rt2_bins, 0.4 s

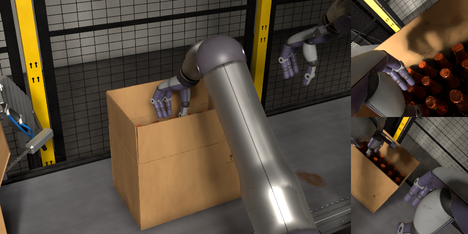R 518 0 480, 0 0 -100, 91 42 0, 42, tips 17 22 137, 25 80 138, 6 81 138, -15 82 134. L 665 301 313, -5 6 -100, -85 -52 1, 40, tips 17 -22 137, 25 -79 138, 6 -79 138, -14 -79 134. Camera -492 516 952, 86 -16 -48, -19 -98 0

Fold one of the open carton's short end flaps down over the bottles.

0 128 128 130 128 128 128 170 128 129 128 128 128 127 128 128 128 128 128 128 107 180 176 136 123 109 161 128 128 128 128 128 128 128 128 128 128 128 128
